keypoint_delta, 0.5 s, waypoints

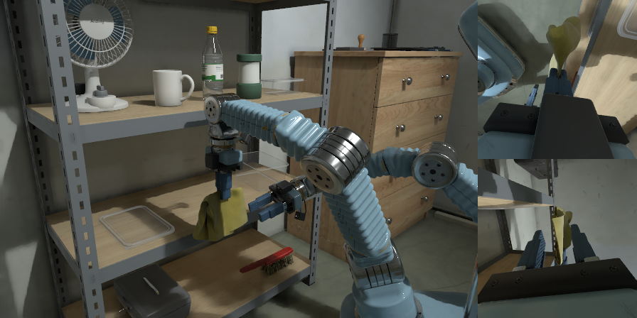R 55 428 895, -85 26 -46, 50 13 -85, 44. L -38 351 839, 0 100 0, -65 0 76, 4. Camera 942, 0 29 96, 100 0 0

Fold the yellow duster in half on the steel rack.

R468510482500499500500499499 L500500500503500496497500503
